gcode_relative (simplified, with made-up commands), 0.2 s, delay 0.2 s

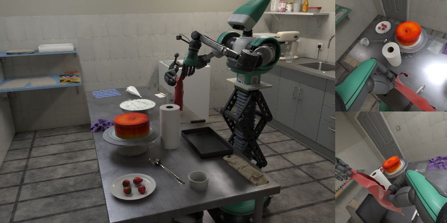R 480 -71 1133, -16 91 -38, 98 17 0, 0, tips 15 39 125, 20 52 126, 4 50 127, -13 47 122, -28 49 109. L 492 109 1220, 4 -43 -90, -54 -77 34, 0, tips 15 -42 125, 22 -51 126, 3 -49 126, -13 -47 121, -27 -49 109. Base. Camera 1141 1676 1594, -31 -89 -34, -94 33 -1

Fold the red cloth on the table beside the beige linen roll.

T1 G91 G1 X-0.7 Y-1.7 Z5.2 A-5.3 B-0.8 C0.4 S0.0
T2 G91 G1 X-2.1 Y0.7 Z-4.2 A-0.7 B0.4 C1.0 S0.2
